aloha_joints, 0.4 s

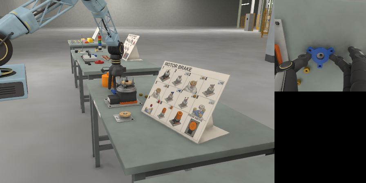R joints -19 54 16 88 -20 41 -38, 709 371 27, 0 0 -100, 13 99 0, 55, tips 0 -40 176, 30 97 176, 0 38 179, -30 104 173. Torso joints 530. Base. Camera 186 -1097 472, 40 87 -28, 91 -42 0
[-0.331, 0.947, 0.284, 1.536, -0.355, 0.713, -0.669, 0.36, 0.000, -0.040, 0.176, 0.030, 0.097, 0.176, 0.000, 0.038, 0.179, -0.030, 0.104, 0.173, 0.530, 0.000, 0.000, 0.000]

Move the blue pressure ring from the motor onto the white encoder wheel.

[-0.331, 0.947, 0.284, 1.536, -0.355, 0.714, -0.669, 0.43, 0.000, -0.047, 0.176, 0.030, 0.106, 0.170, 0.000, 0.045, 0.178, -0.030, 0.112, 0.168, 0.530, 0.000, 0.000, 0.000]
